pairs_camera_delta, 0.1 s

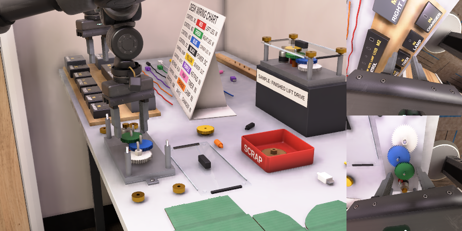R -99 32 1083, 4 94 35, -86 21 -47, 58. L -229 -177 1417, 3 94 34, -81 23 -55, 35. Base. Camera 1272, -3 -94 -35

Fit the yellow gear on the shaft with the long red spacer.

R: position x=+11 y=-28 z=-3 rotation rx=-0.1 ry=-2.0 rz=-0.7 grip=+3 | L: position x=+0 y=+0 z=+0 | base forward=+0 left=+0 turn_left=+0.0
